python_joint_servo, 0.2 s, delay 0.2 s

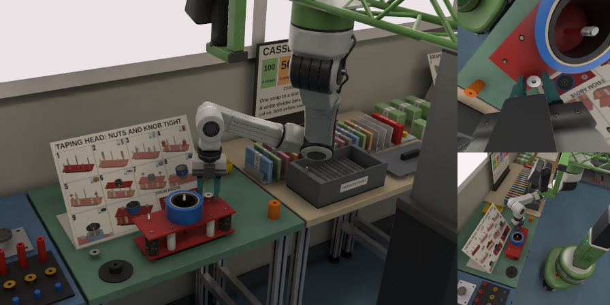R joints 58 39 -104 125 -140 109 94, 580 135 104, -1 1 -100, 49 87 0, 36. Torso joints 563. Base. Camera -572 830 931, 74 -49 -46, -54 -84 4
arm.servo_j([1.020, 0.674, -1.813, 2.179, -2.439, 1.898, 1.638])
arm.gripper.move(0.036)
torso.move(0.563)
base.move(0.000, 0.000, 0.000)

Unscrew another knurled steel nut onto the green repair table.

arm.servo_j([1.012, 0.674, -1.811, 2.177, -2.442, 1.903, 1.641])
arm.gripper.move(0.000)
